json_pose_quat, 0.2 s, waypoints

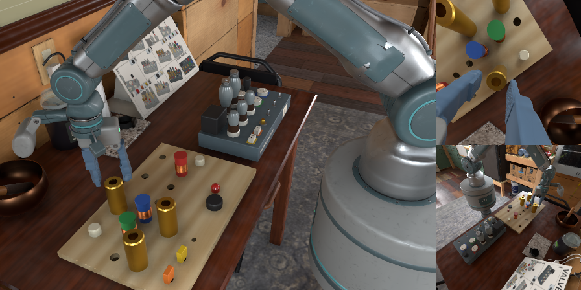R 573 330 121, 0 0 -100, 67 74 0, 50. Camera -32 693 696, 48 -64 -59, -80 -60 0
{"arm": {"position": [0.573, 0.330, 0.121], "rotation": [0.002, 0.360, 0.933, 0.002], "gripper": 0.050}}

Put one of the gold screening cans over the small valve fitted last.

{"arm": {"position": [0.573, 0.329, 0.103]}}
